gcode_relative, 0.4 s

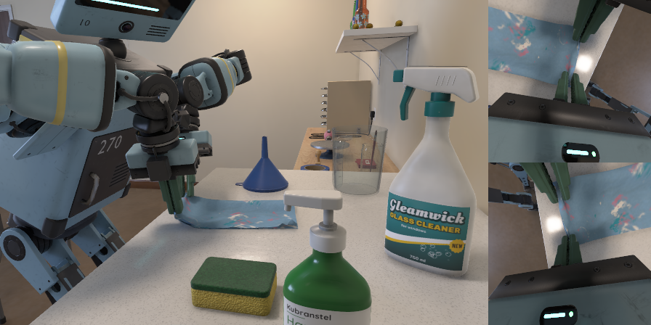R 386 -272 40, 3 22 -97, 98 16 6, 2. L 374 -193 41, 12 -36 -93, -98 -18 -6, 8. Camera 647 -806 261, -23 94 -24, 97 23 -3

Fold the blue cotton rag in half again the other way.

T1 G91 G1 X-3.5 Y-0.8 Z12.1 A0.0 B0.0 C0.0 S0.5
T2 G91 G1 X-3.5 Y-0.9 Z12.1 A0.0 B0.0 C0.0 S7.2
